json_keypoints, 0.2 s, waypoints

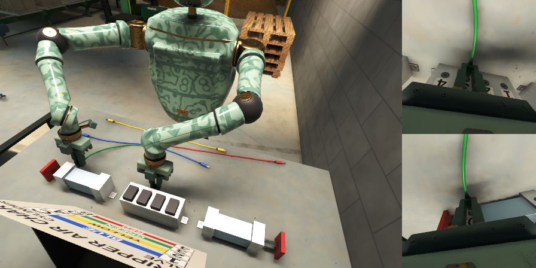R 521 -283 897, 14 0 -99, 0 100 0, 13. L 521 36 896, 14 0 -99, 0 100 0, 13. Base. Camera 868 261 1532, -72 -16 -68, -28 96 7
{"right": {"points": [504.6, -283.1, 1015.3, 521.3, -298.9, 896.4, 521.5, -266.3, 896.6]}, "left": {"points": [504.0, 36.5, 1015.2, 520.8, 52.6, 896.4, 520.9, 20.0, 896.4]}, "base": [0.0, 0.0, 0.000]}

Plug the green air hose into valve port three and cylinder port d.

{"right": {"points": [513.1, -282.6, 1013.7, 531.0, -292.4, 895.0, 531.1, -272.4, 895.1]}, "left": {"points": [513.3, 35.7, 1014.8, 530.3, 45.5, 896.0, 530.3, 25.5, 896.0]}, "base": [-0.1, 0.0, 0.000]}
